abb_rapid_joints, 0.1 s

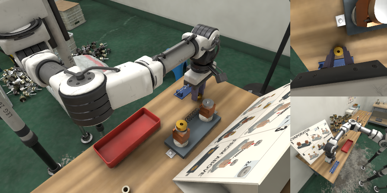R joints 16 99 -93 99 98 -85 92, 674 291 18, 0 1 -100, -16 -99 -1, 27. Torso joints 530. Camera 870 -199 527, -48 53 -70, 80 60 -10
MoveAbsJ [15.7,98.9,-93.2,98.7,98.4,-85.1,91.5], vmax, fine, tool0;
g_MoveTo 26.9;
Set_torso [530.3];

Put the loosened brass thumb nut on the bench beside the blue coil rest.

MoveAbsJ [15.6,98.9,-93.4,98.7,98.3,-84.9,91.5], vmax, fine, tool0;
g_MoveTo 17.9;
